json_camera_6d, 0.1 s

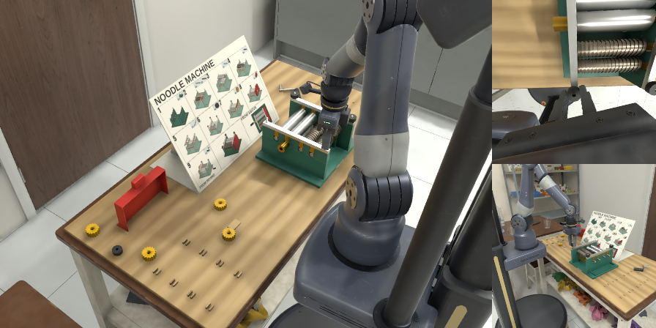R 221 -62 1340, -1 73 69, 35 -64 68, 24. Base. Camera 1791, 1 -73 -69
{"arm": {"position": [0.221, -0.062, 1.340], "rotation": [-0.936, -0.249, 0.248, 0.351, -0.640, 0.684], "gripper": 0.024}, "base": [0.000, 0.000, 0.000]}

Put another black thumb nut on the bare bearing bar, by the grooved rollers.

{"arm": {"position": [0.220, -0.059, 1.343], "rotation": [-0.936, -0.248, 0.249, 0.351, -0.641, 0.683], "gripper": 0.000}, "base": [0.000, 0.000, 0.000]}
